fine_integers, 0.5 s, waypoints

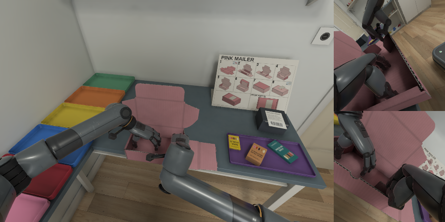R 516 31 844, 17 0 -98, 98 -1 17, 0, tips 24 44 81, 24 47 124, 6 44 75, -13 40 67. L 556 172 798, 1 -1 -100, -10 100 -1, 80, tips 17 3 123, 28 -93 124, 6 -95 124, -17 -95 121. Base. Head 9 41. Camera 130 12 1402, 74 11 -66, 15 -99 0
51579,3058,84439,21438,21125,1830,0,2373,4379,8057,2351,4745,12393,560,4404,7502,-1311,4026,6669,55559,17233,79756,-1511,31255,-148,8030,1708,290,12311,2783,-9324,12430,560,-9455,12369,-1691,-9505,12108,0,0,0,1503,7203

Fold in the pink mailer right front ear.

50442,4289,84270,21437,21152,1801,0,2331,4455,8065,2350,4641,12391,560,4406,7495,-1284,4026,6702,55448,17445,78481,-1524,31375,28,7844,1707,78,12344,2783,-9424,12530,560,-9471,12476,-1652,-9471,12098,4,-2,1,1514,7205
